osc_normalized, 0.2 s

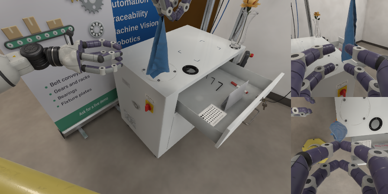R 722 109 1234, 0 0 -100, 77 -63 0, 0, tips 30 -9 235, 29 13 235, -29 8 236, -29 -11 235. L 711 326 1030, 43 -90 -8, -90 -43 0, 24, tips 29 25 235, 29 -25 235, -29 -25 235, -29 25 235. Camera 149 23 1397, 67 20 -71, 29 -96 0

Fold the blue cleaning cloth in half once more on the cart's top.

[0.000, 0.000, 0.000, 0.000, 0.000, 0.000, 1.00, 0.000, 0.000, 0.000, 0.000, 0.000, 0.000, 0.000, 0.000, 0.000, 0.000, 0.000, 0.000, 0.000, 0.000, 0.000, 0.000, 0.000, 0.000, 0.76, 0.000, 0.000, 0.000, 0.000, 0.000, 0.000, 0.000, 0.000, 0.000, 0.000, 0.000, 0.000]
